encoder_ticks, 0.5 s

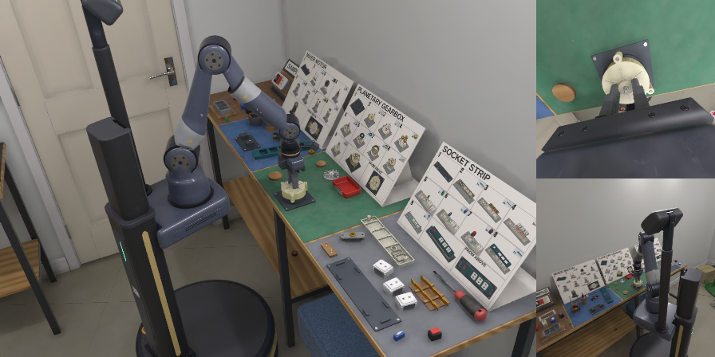R joints 38 30 107 1 43 -23, 349 -224 67, 1 1 -100, -27 -96 -1, 24. Torso joints 524. Base. Camera -615 -1371 1088, 50 67 -55, 76 -64 -8
2482,2392,3263,2057,2537,1788,24,524,0,0,2048

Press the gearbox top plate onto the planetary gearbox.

2482,2391,3260,2057,2541,1787,0,525,0,0,2048
